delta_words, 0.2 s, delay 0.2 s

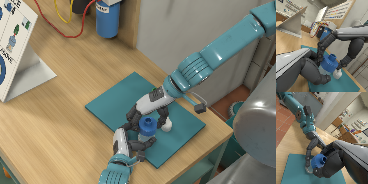R 98 916 697, 0 100 0, -99 0 -17, 44, tips 15 16 124, 21 75 125, 4 75 125. L 96 954 699, 74 34 58, 61 0 -79, 36, tips 16 -19 125, 22 -68 125, 3 -71 125. Base. Camera 993, 6 74 67, 100 -8 0

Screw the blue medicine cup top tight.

R down 2 cw 10 close 15t501520496i499487497m501491498 L down 1 tipaway 0 close 15t500479495i499513496m500508498 B500500500
